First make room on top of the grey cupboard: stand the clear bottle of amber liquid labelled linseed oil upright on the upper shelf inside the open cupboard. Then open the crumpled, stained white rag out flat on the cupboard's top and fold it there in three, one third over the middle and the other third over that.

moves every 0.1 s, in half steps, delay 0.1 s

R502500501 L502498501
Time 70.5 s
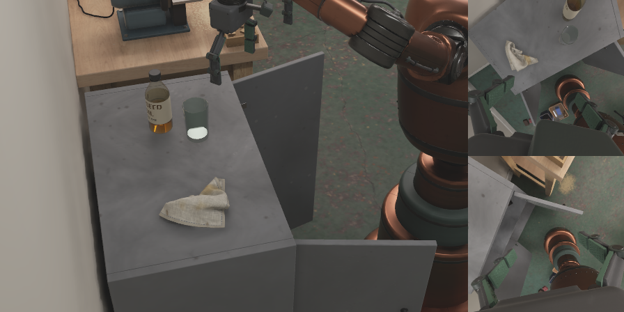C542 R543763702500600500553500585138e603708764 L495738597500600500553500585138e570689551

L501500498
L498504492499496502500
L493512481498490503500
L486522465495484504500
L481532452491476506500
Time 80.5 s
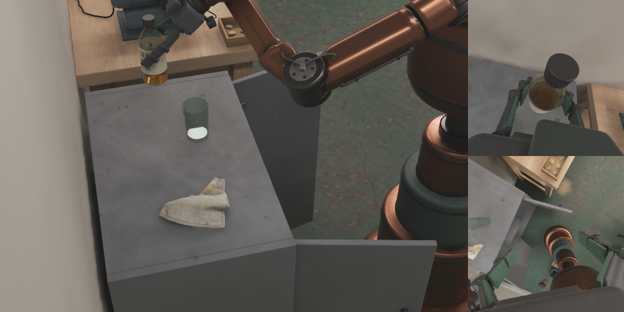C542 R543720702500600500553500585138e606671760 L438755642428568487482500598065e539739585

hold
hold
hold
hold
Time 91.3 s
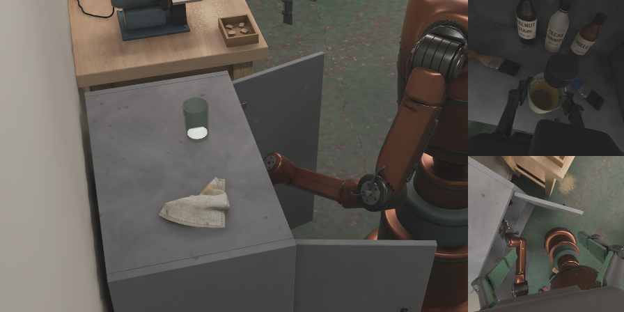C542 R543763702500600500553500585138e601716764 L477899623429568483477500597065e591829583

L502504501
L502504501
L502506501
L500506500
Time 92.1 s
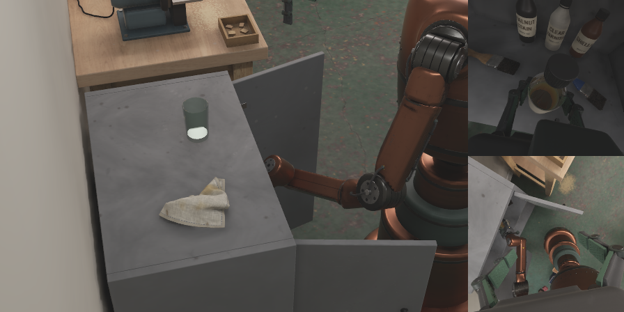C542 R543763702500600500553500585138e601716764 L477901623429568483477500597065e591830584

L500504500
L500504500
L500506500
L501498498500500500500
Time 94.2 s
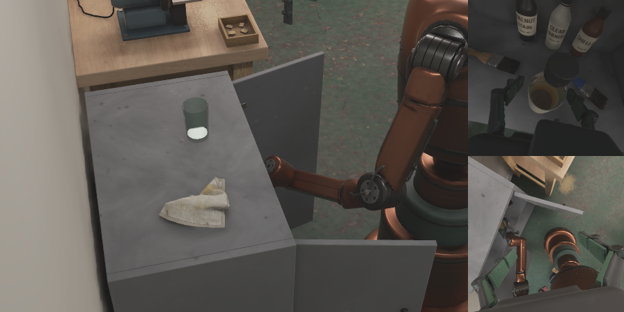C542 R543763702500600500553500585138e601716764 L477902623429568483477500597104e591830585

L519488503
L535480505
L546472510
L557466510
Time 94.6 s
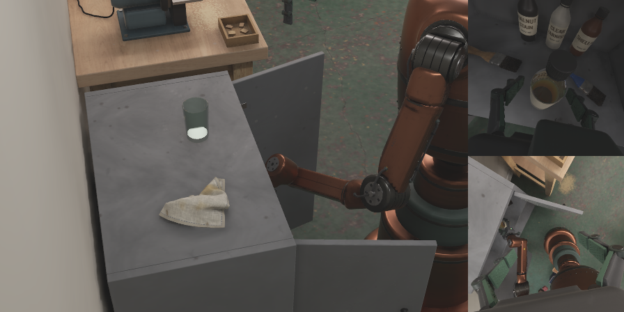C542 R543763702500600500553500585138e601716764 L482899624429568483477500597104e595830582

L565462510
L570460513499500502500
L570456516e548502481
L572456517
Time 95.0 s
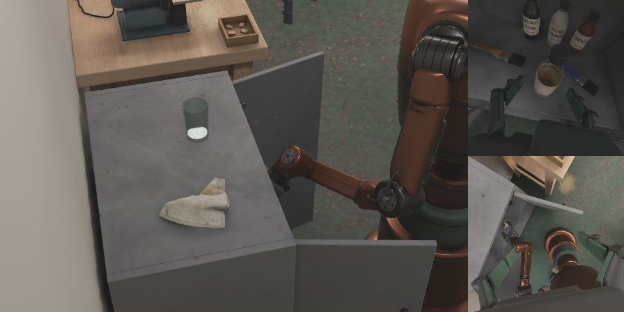C542 R543763702500600500553500585138e601716764 L494892626429568483477500597104e604831579

L570454513
L571454512
L572452513
L572452513
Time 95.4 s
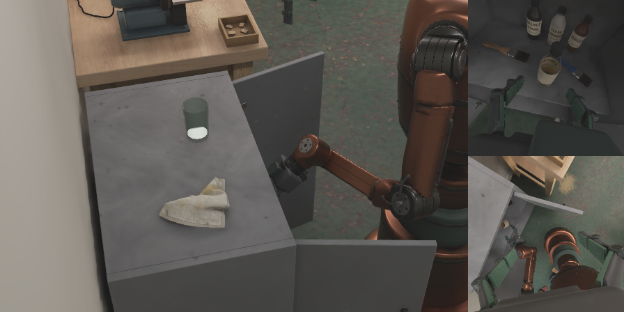C542 R543763702500600500553500585138e601716764 L506884629429568483477500597104e613831576

L571452512e545498488
L563456509
L556460509
L542470508
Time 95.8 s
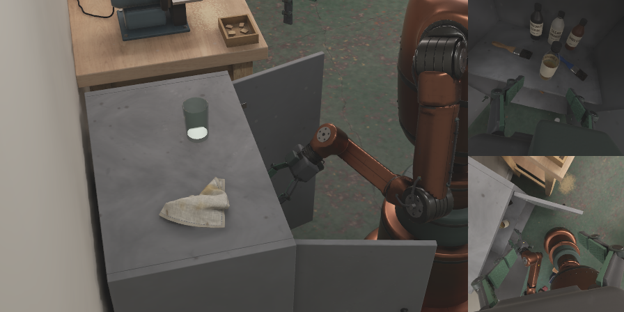C542 R543763702500600500553500585138e601716764 L519875631428568483477500597104e621831574

L531476508
L517488503
L508494503
hold
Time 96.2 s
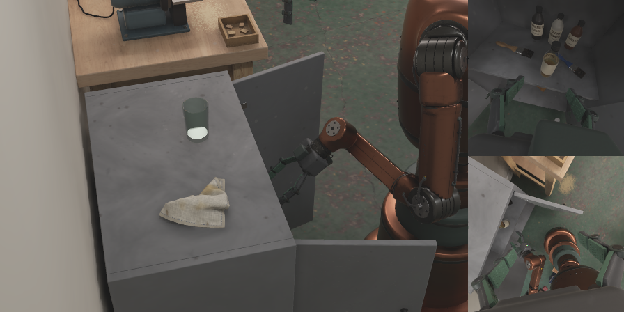C542 R543763702500600500553500585138e601716764 L522873632429568483477500597104e624831574

hold
hold
hold
L498500499
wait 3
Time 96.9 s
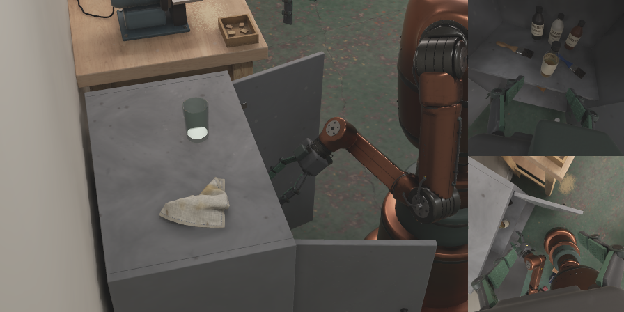C542 R543763702500600500553500585138e601716764 L522873632429568483477500597104e624831574

hold
R500492500 L500494500
R501482498e502484497 L500484500e497484498
R503468499e505470496 L499470502e497470498
R503456499e508454495 L499456502e497456498
R503446499e509448494 L502446501e500452500
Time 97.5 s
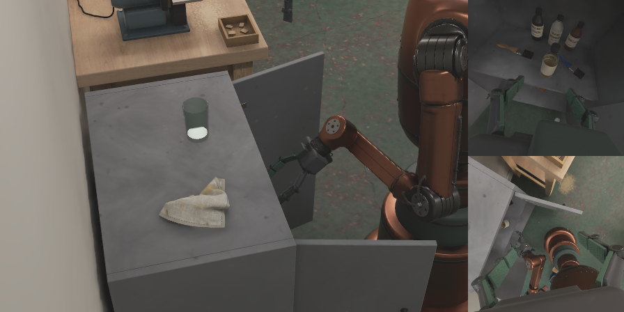C542 R543759702500600500553500585138e602711763 L522870632428568483477500597104e623827574

R500438500e508440491 L500436500e502450501
R500438500e507442493 L500436500e502450501
R502442501e507444493 L501442498e502450501
R502448501e506448494 L503448499e500450500
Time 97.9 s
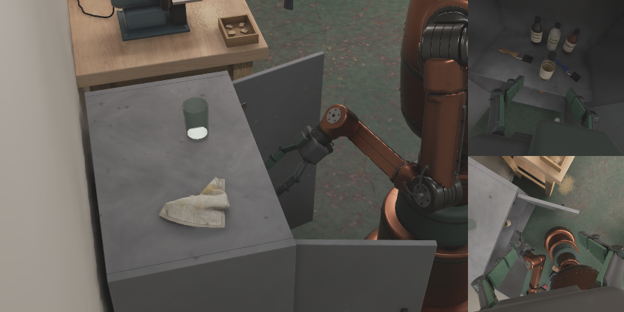C542 R543748702500600500553500585138e603701762 L522859632428568483477500597104e623818574

R500448500e506448494 L500450500e500450500
R500448500e506448494 L500448500e500450500
R501450498e505448496 L500450500e500450500
R500450500e505448496 L500450500e502450501
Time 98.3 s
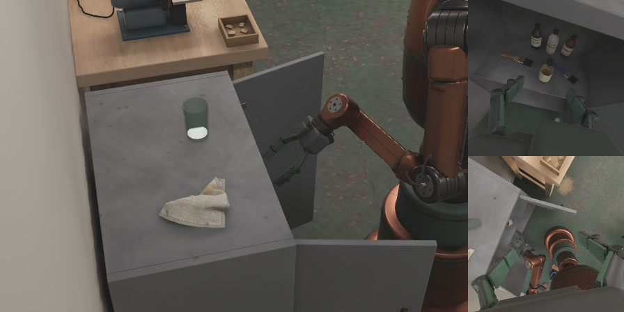C542 R543738702500600500553500585138e604691761 L522848632429568483477500597104e623809574

R500450500e505448496 L502450501e502450501
R500448500e505448496 L500448500e500450500
R500450500e504450498 L500450500e501450498
R500450500e504450498 L500450500e500450500
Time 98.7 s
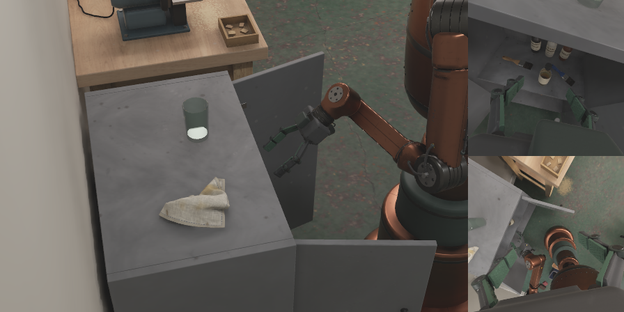C542 R543729702500600500553500585138e605682760 L522840632429568483477500597104e623800574

R500450500e504450498 L500450500e500450500
R502450501e504450498 L502450501e500450500
R502452501e503450499 L500450500e500450500
R502452501e503450499 L501452498e500450500
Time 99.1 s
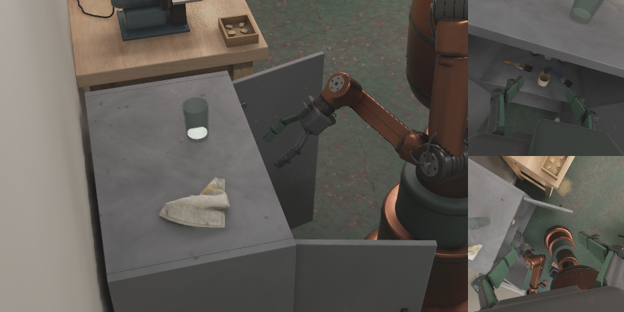C542 R543720702500600500553500585138e605673760 L522831632429568483477500597104e623791575

R500454500e501452498 L500454500e500450500
R500462500e500456500 L502462501e503450499
R500474500e500468500 L500472500e500460500
R500486500
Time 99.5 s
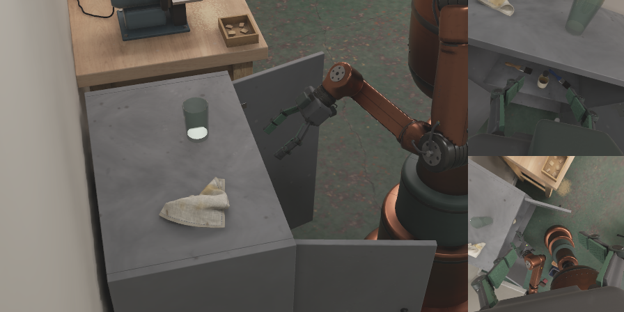C542 R543713702500600500553500585138e606666759 L522824632429568483477500597104e624782575

hold
R500498500
hold
hold
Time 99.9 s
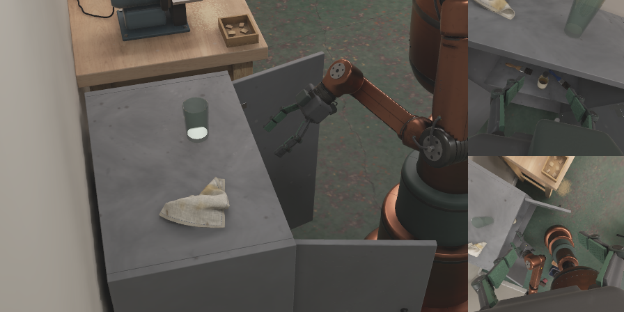C542 R543713702500600500553500585138e606665759 L522823632429568483477500597104e624782574

L502486497500498496494
L503474492502498494487
L501456487503496488500
L501444477505494484490
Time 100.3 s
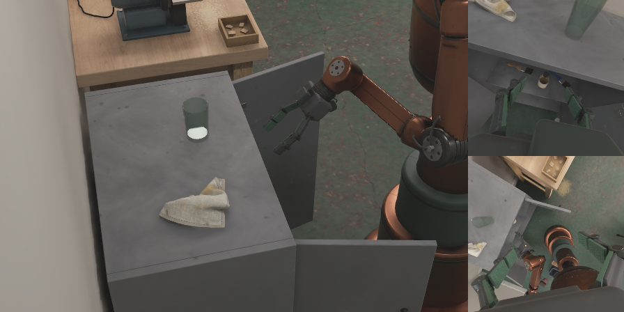C542 R543713702500600500553500585138e606665759 L522820630431570483476500597091e623782575

L495432466507490478500
L493428455507486474493
L485430448508484472500e448500515
L481436443508484472492
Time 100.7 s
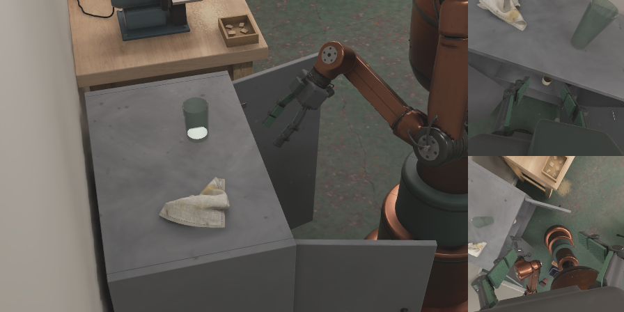C542 R543713702500600500553500585138e606665760 L520806622445582482468499595074e618782576

L475444435508484472500
L474452429510484473494
L470458424510484473500
L466468419510484473493
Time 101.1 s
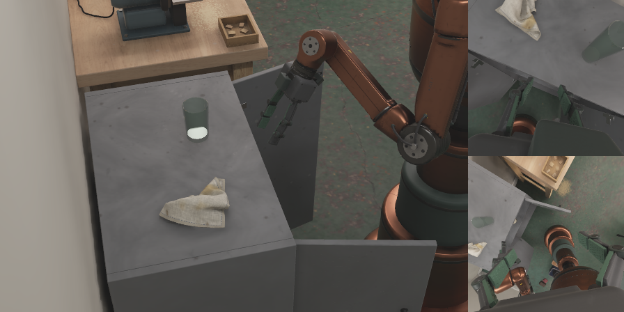C542 R543713702500600500553500585138e606665760 L516799611459590483460499592063e608781578

L463476417509484475500
L461486416511484476493e437476477
L461492419510484480500e441468458
L460496418509484482494e448464448
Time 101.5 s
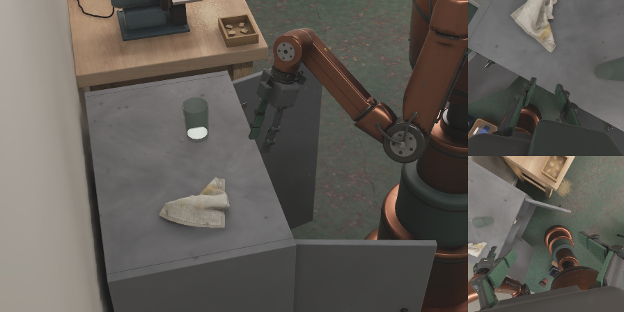C542 R543713702500600500553500585138e606665760 L509796595476596487451500587048e597777575

L458498421510484485500e452464456
L455500422510484485493
L455500422510484485500e455462462
L455500422510484488496e454450445
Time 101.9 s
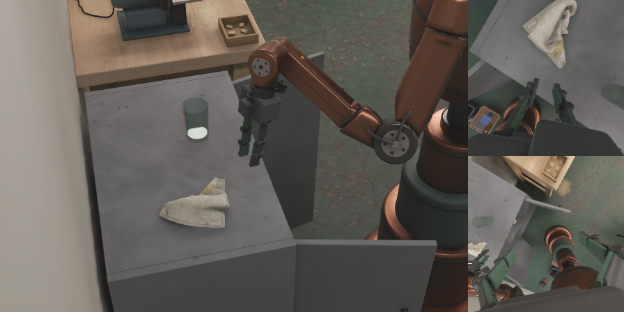C542 R543713702500600500553500585138e606665760 L501796581487599491442500582035e588771568

L455498417510484488500e458436428
L456498416510482488500e458428424
L456496416509484486500e459422427
L457500418507486488500e463420432
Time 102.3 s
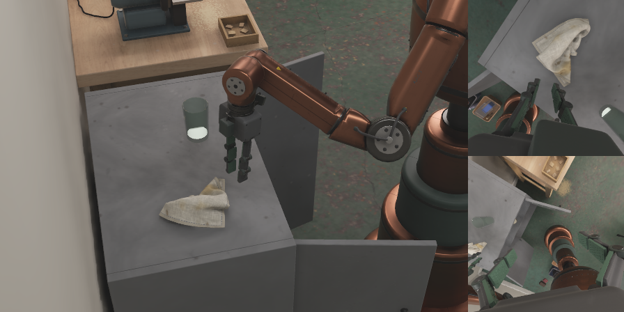C542 R543713702500600500553500585138e606665760 L494797567496600496435500576032e580759555

L456508420506488494500e470420439
L457518423504488498500e476436456
L461526430503490499500
L465530443503492499500
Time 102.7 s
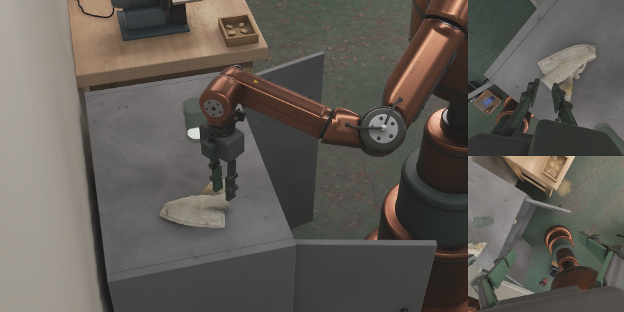C542 R543713702500600500553500585138e606665760 L486799554500600499430501571032e575747547

L473526457502494501500
L482520469500496500500
L491510485
hold
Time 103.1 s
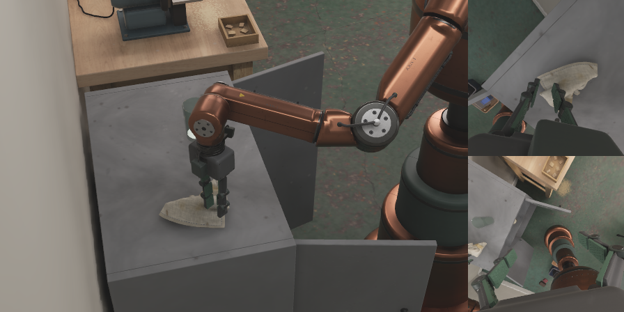C542 R543713702500600500553500585138e606665760 L482803547501600500427501569032e571745548

L500500500
hold
hold
hold
L500502500502496501495
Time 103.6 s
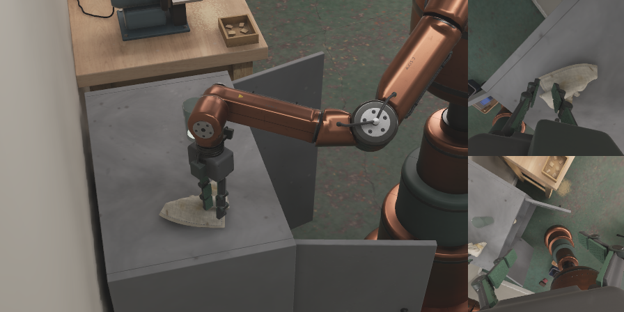C542 R543713702500600500553500585138e606665759 L482803547501600500428501569032e571745548

L500506500502490501500
L501512498500484500500
L499516497500478500500
L499520497499474502500
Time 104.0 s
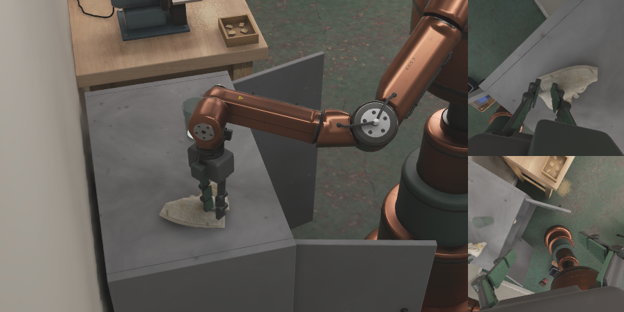C542 R543713702500600500553500585138e606665759 L482805547500600500423500564027e571746550

L499522497499470502500
L500522496499466502500
L500522496500466500500
L498520496500468500500
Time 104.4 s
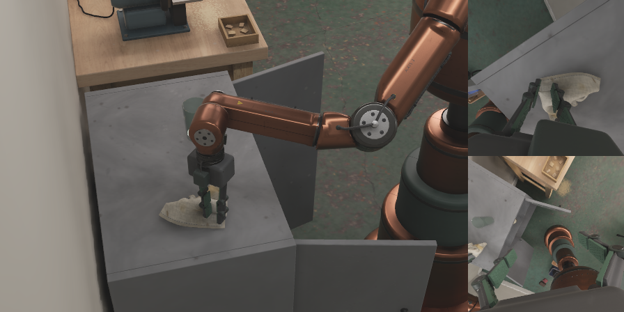C542 R543713702500600500553500585138e606665759 L482809546500600500412500548027e571749552

L498516496500474500500
L497512498499480502500
L501510498499484502500
hold
